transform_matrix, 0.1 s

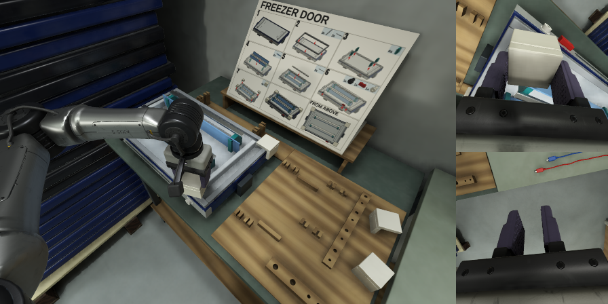R 304 -318 382, 39 0 -92, -1 -100 0, 25. L 389 342 174, 0 0 -100, -45 89 0, 57. Base. Head 44 48. Camera 218 56 623, 48 46 -74, 69 -72 0
right matrix: 0.921 -0.006 0.390 0.304 -0.005 -1.000 -0.003 -0.318 0.390 0.001 -0.921 0.382; gripper: 0.025
left matrix: -0.894 -0.449 -0.002 0.389 -0.449 0.894 -0.004 0.342 0.004 -0.002 -1.000 0.174; gripper: 0.057
base: 0.000 0.000 0.000
head: 0.761 0.840

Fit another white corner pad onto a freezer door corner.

right matrix: 0.921 -0.006 0.391 0.303 -0.005 -1.000 -0.004 -0.321 0.391 0.002 -0.921 0.383
left matrix: -0.894 -0.448 -0.003 0.389 -0.448 0.894 -0.004 0.339 0.004 -0.002 -1.000 0.173; gripper: 0.047
base: 0.000 0.018 0.020
head: 0.759 0.840
